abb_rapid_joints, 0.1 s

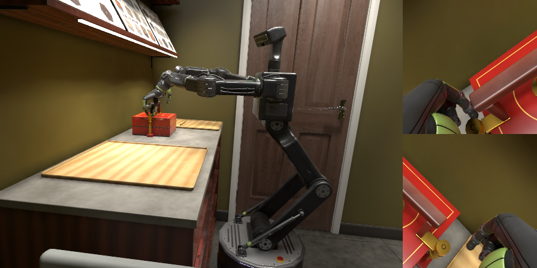R joints 102 36 -99 68 85 -58 25, 666 -217 1033, 0 0 -100, 98 19 0, 22, tips 15 21 124, 16 73 125, 6 43 74, -10 40 66, -21 39 59. L joints 89 13 -82 61 57 -72 53, 675 60 993, 0 0 -100, -100 -4 0, 8, tips 8 -30 125, 22 -64 125, 7 -44 75, -10 -42 67, -21 -41 60. Torso joints 404. Base. Camera 289 1425 1196, 7 -97 -22, -100 -8 4
T_ROB_R: MoveAbsJ [102.5,35.6,-99.4,68.0,85.3,-57.6,25.1], vmax, fine, tool0;
T_ROB_R: g_MoveTo 22.4;
T_ROB_R: Set_thumb [15.3,20.9,124.1];
T_ROB_R: Set_index [15.6,73.2,125.2];
T_ROB_R: Set_middle [6.4,43.4,74.4];
T_ROB_R: Set_ring [-10.3,40.2,65.8];
T_ROB_R: Set_little [-21.5,39.3,59.3];
T_ROB_L: MoveAbsJ [89.2,13.3,-82.4,60.9,56.7,-72.1,52.6], vmax, fine, tool0;
T_ROB_L: g_MoveTo 8.4;
T_ROB_L: Set_thumb [7.8,-30.5,124.9];
T_ROB_L: Set_index [21.8,-63.6,125.4];
T_ROB_L: Set_middle [6.5,-44.2,74.6];
T_ROB_L: Set_ring [-9.8,-41.7,66.8];
T_ROB_L: Set_little [-21.1,-40.7,59.9];
Set_torso [403.6];
Set_base [0.0,0.0,0.0];

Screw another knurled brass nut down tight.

T_ROB_R: MoveAbsJ [102.5,35.5,-99.4,67.9,85.4,-57.6,25.0], vmax, fine, tool0;
T_ROB_R: g_MoveTo 22.5;
T_ROB_R: Set_thumb [15.4,20.7,124.2];
T_ROB_R: Set_index [15.5,73.2,125.1];
T_ROB_R: Set_middle [6.3,43.5,74.6];
T_ROB_R: Set_ring [-10.4,40.5,65.0];
T_ROB_R: Set_little [-21.1,39.1,59.3];
T_ROB_L: MoveAbsJ [89.1,13.2,-82.4,60.8,56.7,-72.0,52.5], vmax, fine, tool0;
T_ROB_L: g_MoveTo 0.0;
T_ROB_L: Set_thumb [6.4,-43.8,122.8];
T_ROB_L: Set_index [24.3,-51.6,122.4];
T_ROB_L: Set_middle [6.5,-44.2,74.7];
T_ROB_L: Set_little [-20.8,-40.7,59.1];
